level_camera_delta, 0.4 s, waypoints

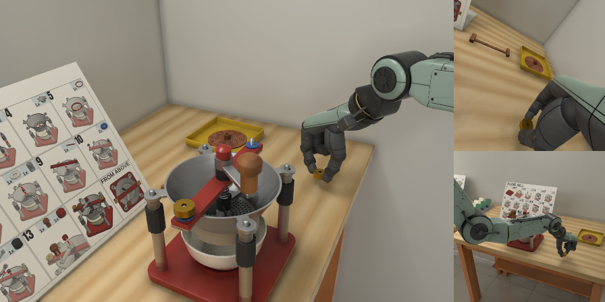R 182 439 680, 0 100 0, -54 0 84, 8, tips 19 37 148, 21 76 150, 9 52 78, -14 50 69. Base. Camera 482, -1 50 87, 100 2 0

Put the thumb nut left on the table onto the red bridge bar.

R500498501501500500492t501511497i502488496m500501499r500501499 B500500500
